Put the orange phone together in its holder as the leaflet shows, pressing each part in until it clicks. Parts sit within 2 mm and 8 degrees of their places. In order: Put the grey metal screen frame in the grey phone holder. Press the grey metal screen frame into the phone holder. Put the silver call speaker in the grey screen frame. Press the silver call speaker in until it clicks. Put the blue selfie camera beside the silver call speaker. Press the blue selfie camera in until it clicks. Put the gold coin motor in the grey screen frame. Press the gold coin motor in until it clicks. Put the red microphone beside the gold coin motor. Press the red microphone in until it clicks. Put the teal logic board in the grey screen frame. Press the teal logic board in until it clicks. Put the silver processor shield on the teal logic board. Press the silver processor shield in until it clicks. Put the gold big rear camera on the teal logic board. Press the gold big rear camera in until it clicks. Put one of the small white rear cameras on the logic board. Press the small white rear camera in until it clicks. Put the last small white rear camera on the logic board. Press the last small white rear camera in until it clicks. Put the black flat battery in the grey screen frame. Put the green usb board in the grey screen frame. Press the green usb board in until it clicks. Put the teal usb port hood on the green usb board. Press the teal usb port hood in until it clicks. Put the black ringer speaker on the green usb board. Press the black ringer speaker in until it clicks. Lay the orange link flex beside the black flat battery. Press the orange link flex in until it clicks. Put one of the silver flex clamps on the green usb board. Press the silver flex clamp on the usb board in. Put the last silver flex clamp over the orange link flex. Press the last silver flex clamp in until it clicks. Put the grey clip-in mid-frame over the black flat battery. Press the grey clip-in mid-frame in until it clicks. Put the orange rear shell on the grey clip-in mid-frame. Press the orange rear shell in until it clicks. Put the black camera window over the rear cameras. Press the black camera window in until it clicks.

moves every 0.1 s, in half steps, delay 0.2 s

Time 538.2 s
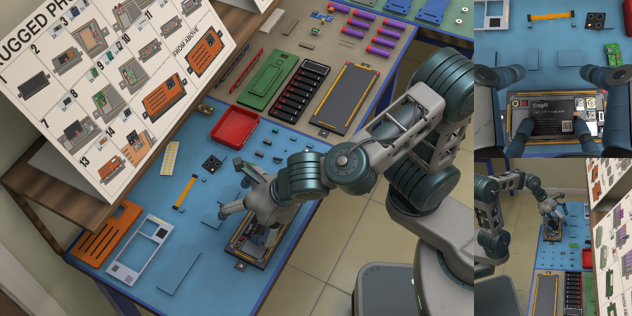C554 R490752394459588526590534527104t500437658i563500658m500560658r443500658e576671404

R499498498501500502500r497500500
hold
R500498500500500500500
hold
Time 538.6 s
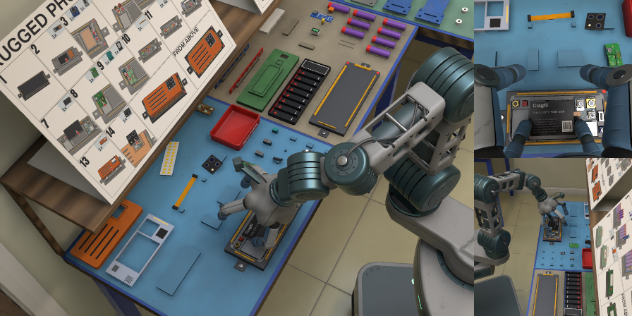C554 R489752394459587526590534528106t500437658i563500658m500563658r438500658e576671404

hold
hold
R500496500
R500490500
R500486500
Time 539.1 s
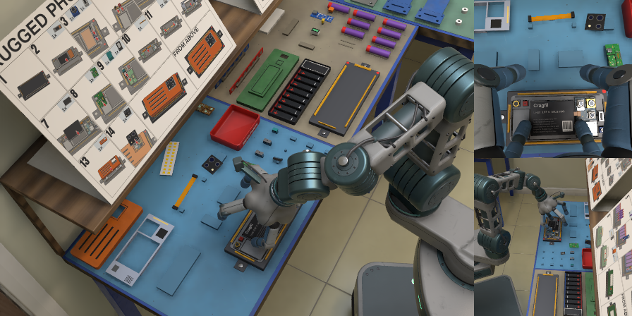C554 R489752394459587526590534528106t500437658i563500658m500563658r437500658e576671404

R500486500t500506500i494500500m500495500r506500500
R500488500t500512500i488500500m500489500r512500500
R500490500t500512500i488500500m500489500
Rt500512500i488500500m500488500r512500500
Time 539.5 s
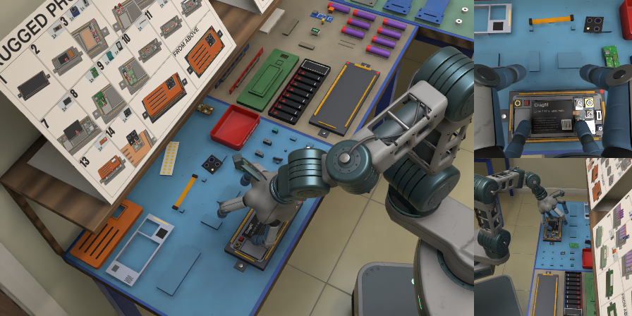C554 R489749394459587526590534528104t500438658i562500658m500562658r438500658e576671405

Rt500512500i488500500m500488500r512500500
Rt500512500i488500500m500487500r512500500
R502502499t500513500i487500500m500487500r513500500
R512516493t500513500i487500500m500487500r513500500
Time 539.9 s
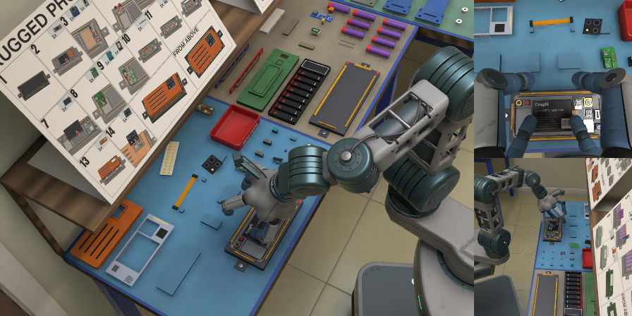C554 R489748394459587526590534528074t500455658i547500658m500548658r453500658e577671405

R521528487t500512500i487500500m500487500r513500500
R514526492t500506500i494500500m500494500r506500500
R506518498t500503500i494500500m500494500r506500500e508502488
R501514497t500504499i494500498m500493498r506500498e508502483
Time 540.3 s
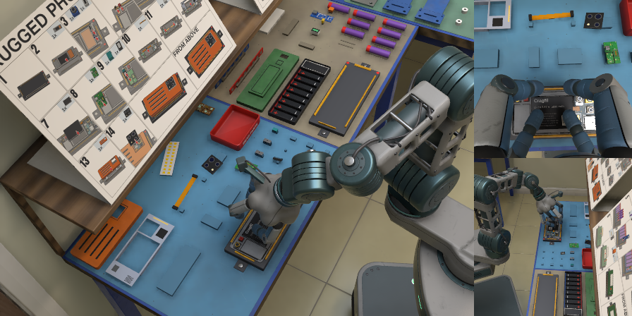C554 R492751393459587526590534528042t500471658i531500658m500532658r468500658e577671405

R502510495t500501499i499500499m500498499r501500499
R501508502i499500500m500499500r501500500
R500508500i501500501
R502508499t500499501e503502492
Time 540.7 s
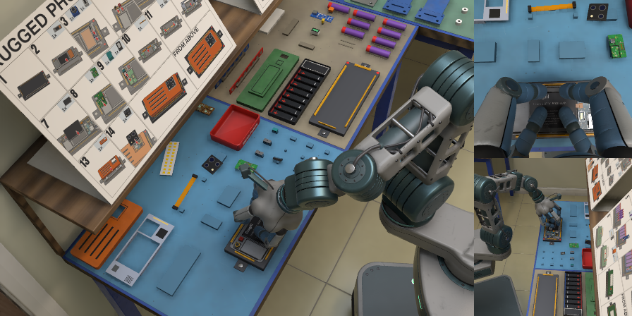C554 R493754392459587526590534528031t500475657i525500657m500525657r475500657e578672403

R502510499r499500501e505502491
Rm500502501e502502495
R500506500t500494500i506500500m500510502r490500502
R501494502t500482500i518500500m500525501r475500501
